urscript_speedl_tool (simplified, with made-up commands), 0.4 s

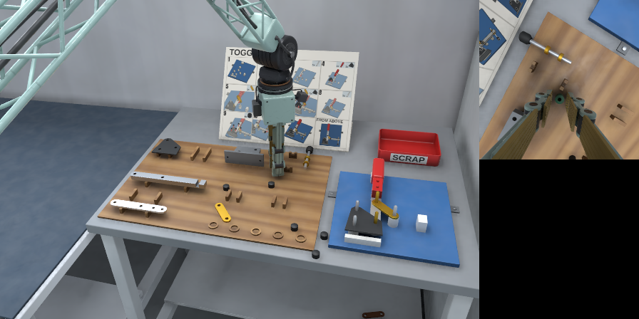R 63 717 1041, 0 100 0, 11 0 -99, 32. Base. Camera 744, -3 55 83, 100 6 0

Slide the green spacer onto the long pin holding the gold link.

speedl(in_tool([0.000, 0.000, 0.001, 0.00, 0.00, 0.00]), a=5)
rq_move(255)
set_base([0.000, 0.000, 0.000])
